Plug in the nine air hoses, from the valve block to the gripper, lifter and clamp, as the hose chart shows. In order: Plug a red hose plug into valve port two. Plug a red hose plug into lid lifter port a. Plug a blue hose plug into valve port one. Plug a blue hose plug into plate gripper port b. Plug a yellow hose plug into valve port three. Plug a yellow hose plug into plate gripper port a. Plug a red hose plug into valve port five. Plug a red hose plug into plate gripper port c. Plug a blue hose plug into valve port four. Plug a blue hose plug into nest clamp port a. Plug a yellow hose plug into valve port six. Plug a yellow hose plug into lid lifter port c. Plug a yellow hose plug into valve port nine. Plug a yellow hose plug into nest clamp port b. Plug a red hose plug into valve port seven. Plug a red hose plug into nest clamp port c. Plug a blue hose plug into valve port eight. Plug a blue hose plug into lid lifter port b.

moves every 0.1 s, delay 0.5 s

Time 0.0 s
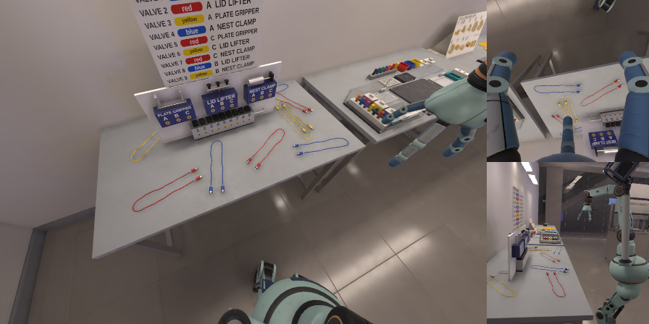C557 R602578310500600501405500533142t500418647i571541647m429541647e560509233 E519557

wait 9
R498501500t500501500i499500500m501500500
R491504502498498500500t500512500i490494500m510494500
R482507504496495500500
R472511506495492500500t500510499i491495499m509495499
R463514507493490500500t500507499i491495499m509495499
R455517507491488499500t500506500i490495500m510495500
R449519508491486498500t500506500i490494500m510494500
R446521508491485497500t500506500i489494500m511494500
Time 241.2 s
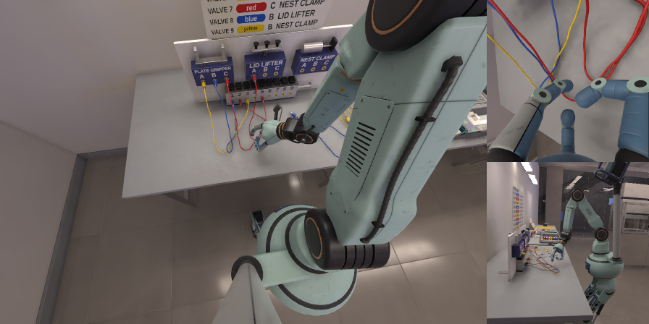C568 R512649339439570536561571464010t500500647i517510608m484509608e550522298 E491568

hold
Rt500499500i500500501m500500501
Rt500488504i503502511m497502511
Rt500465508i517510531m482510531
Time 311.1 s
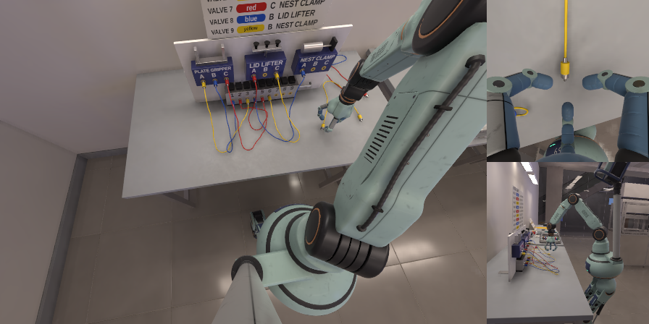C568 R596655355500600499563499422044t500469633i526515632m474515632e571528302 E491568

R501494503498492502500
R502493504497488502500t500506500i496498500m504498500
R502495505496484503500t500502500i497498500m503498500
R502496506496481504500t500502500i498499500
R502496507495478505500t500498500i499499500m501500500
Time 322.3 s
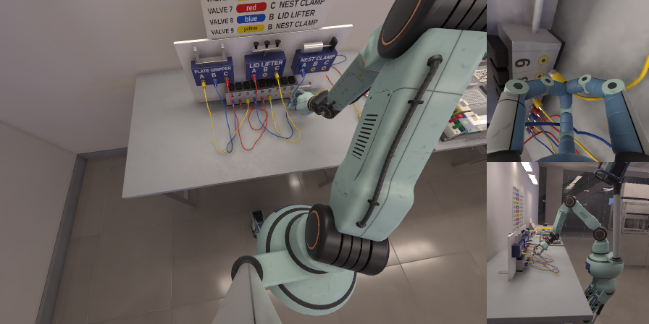C568 R562657385474571566498568426001t500490632i508501634m493501635e566534310 E491568

R500499506
R499500505
R499500505
R499500506
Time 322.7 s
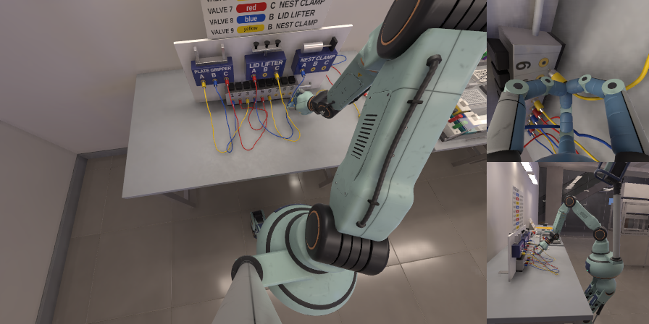C568 R562657386475571566496568426001t500490632i508501634m493501635e566534310 E491568

R499500507
R499500507
R499499508t500506496i485495489m515494489
R498499510t500507496i484494488m516493488
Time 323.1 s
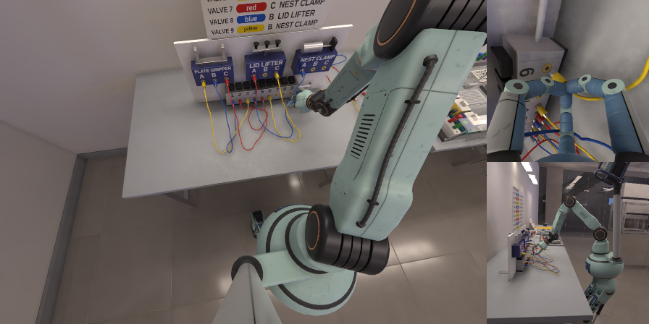C568 R562657389477571567494568427001t500490632i508501634m493501635e565534311 E491568

R498499512t500507495i482493486m517492486
R498499513t500507495
R498500513m518491486
R498501511
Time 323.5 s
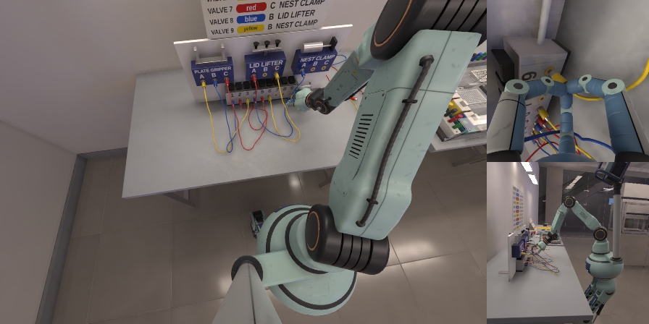C568 R562657391477571567494567426001t500491631i508501634m493501635e564535312 E491568

hold
Rm518490486
R499500506
R500500502
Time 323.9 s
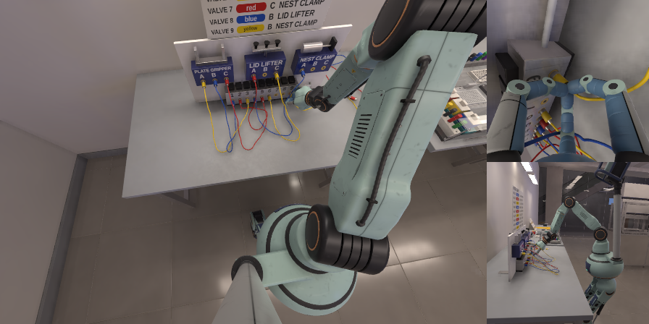C568 R561657393477571567494567426000t500492631i508503634m493503635e564536313 E491568

R500501499
R501501497
hold
Rt500504497i486495490m514494490
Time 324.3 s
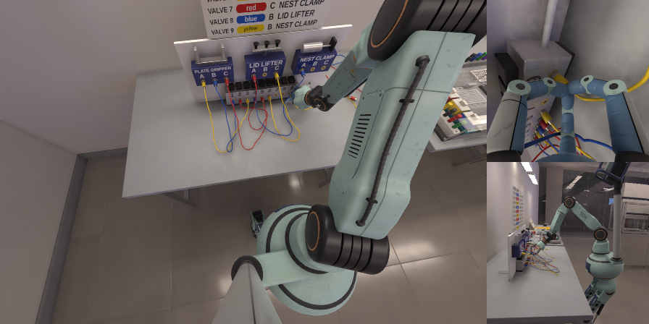C568 R561657394477571566494567426000t500493631i508504634m493504634e564536313 E491568

Rt500506496i485494489m516493488
Rt500507495i483494487m517493487
Rt500508494i482493486m518492485
hold
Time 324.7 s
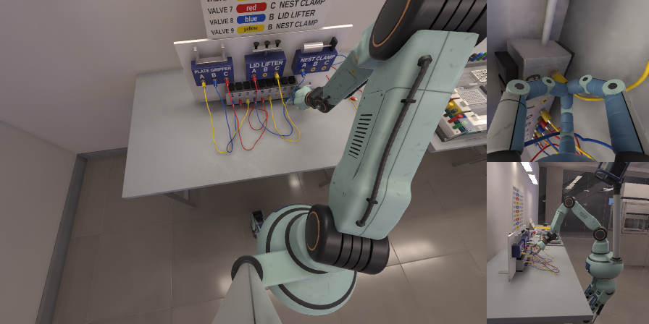C568 R562657392477571567494568427000t500491632i508502635m493502635e564535312 E491568

hold
R500500499
Rt500506495i486495488m514495488
R500500500t500498499i497502494m503501494
